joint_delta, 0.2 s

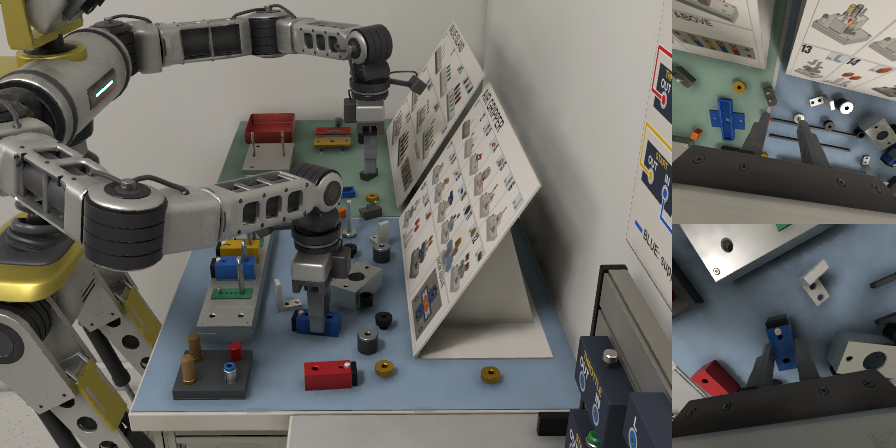R joints 85 43 -98 97 -95 80 -118, 460 -194 24, 0 0 -100, 13 99 0, 27. L joints 89 30 -83 80 -92 96 -127, 518 148 127, 0 0 -100, 6 -100 0, 39. Torso joints 405. Base. Camera 583 -1149 676, -9 88 -46, 100 8 -3

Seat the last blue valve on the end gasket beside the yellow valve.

R501500501501501502500487 B500500500
